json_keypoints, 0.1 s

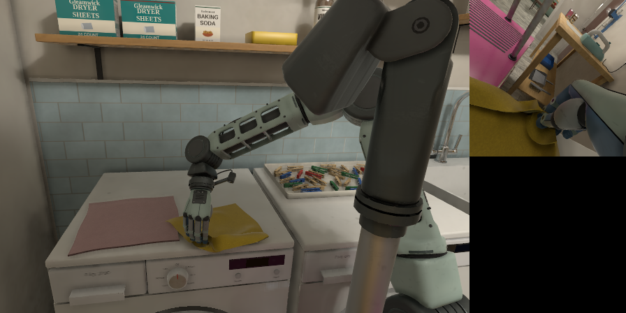R 529 350 875, -7 1 -100, -98 21 7, 0, tips 15 38 105, 18 45 106, 3 42 107, -11 40 103, -23 40 92. Camera -96 398 1294, 93 -18 -31, -18 -98 3
{"arm": {"points": [537.9, 348.2, 994.6, 539.1, 347.8, 874.2, 519.6, 351.9, 875.6], "thumb": [14.7, 38.3, 105.0], "index": [18.1, 45.5, 106.4], "middle": [2.8, 41.6, 107.2], "ring": [-10.6, 39.6, 103.1], "little": [-22.8, 40.1, 92.0]}}

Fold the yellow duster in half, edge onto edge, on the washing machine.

{"arm": {"points": [537.1, 347.6, 990.6, 538.2, 347.2, 870.1, 518.7, 351.3, 871.6], "thumb": [21.4, 83.7, 71.2], "index": [14.9, 15.7, 89.8], "middle": [5.2, 25.0, 96.8], "ring": [-10.7, 38.5, 101.7], "little": [-23.2, 40.4, 92.0]}}
